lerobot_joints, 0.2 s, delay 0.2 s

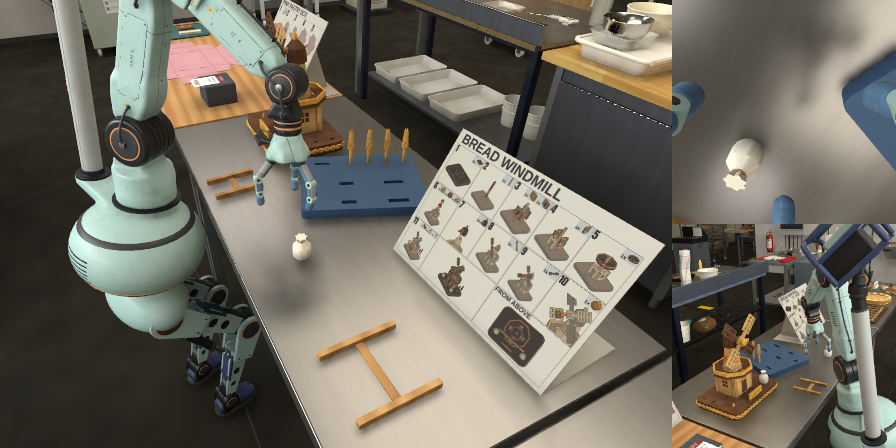R joints 63 4 123 -2 48 -37, 124 -348 90, -15 -10 -98, 91 -41 -10, 111, tips 0 -64 147, 55 31 146, -55 31 147. Torso joints 230. Base. Camera -423 -1042 690, 56 56 -61, 70 -71 0
{"j1.pos": 62.7, "j2.pos": 4.2, "j3.pos": 122.5, "j4.pos": -2.4, "j5.pos": 48.1, "j6.pos": -36.9, "grip.pos": 78, "thumb_x.pos": 0.0, "thumb_y.pos": -63.5, "thumb_z.pos": 146.6, "index_x.pos": 55.2, "index_y.pos": 31.3, "index_z.pos": 146.5, "middle_x.pos": -54.8, "middle_y.pos": 31.4, "middle_z.pos": 147.0, "t1.pos": 230.4, "forward.pos": 0.0, "left.pos": 0.0, "turn_left.pos": 0.0}

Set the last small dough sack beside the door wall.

{"j1.pos": 70.3, "j2.pos": 12.5, "j3.pos": 114.3, "j4.pos": -6.3, "j5.pos": 46.6, "j6.pos": -41.1, "grip.pos": 78, "thumb_x.pos": 0.0, "thumb_y.pos": -63.7, "thumb_z.pos": 146.6, "index_x.pos": 55.3, "index_y.pos": 31.3, "index_z.pos": 146.4, "middle_x.pos": -55.1, "middle_y.pos": 31.5, "middle_z.pos": 146.9, "t1.pos": 230.4, "forward.pos": -0.1, "left.pos": -0.1, "turn_left.pos": 0.0}
